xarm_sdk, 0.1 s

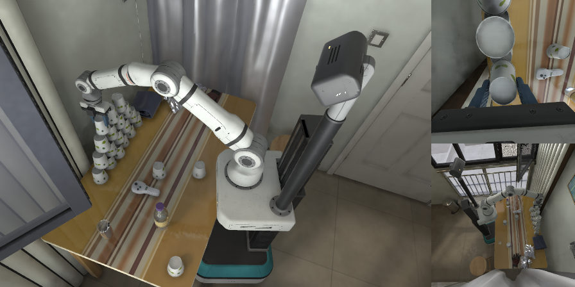R 695 -224 303, 0 1 -100, -95 30 0, 49. Base. Camera 281 649 1297, -8 -61 -79, -100 1 9
arm.set_servo_cartesian([695.4, -224.2, 303.0, 179.9, 0.4, -107.5])
arm.set_gripper_position(381)
base.move(0.0, 0.0, 0.0)

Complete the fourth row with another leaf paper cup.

arm.set_servo_cartesian([696.2, -225.5, 293.7, 179.9, 0.4, -107.5])
arm.set_gripper_position(551)
base.move(-0.1, 0.0, 0.0)
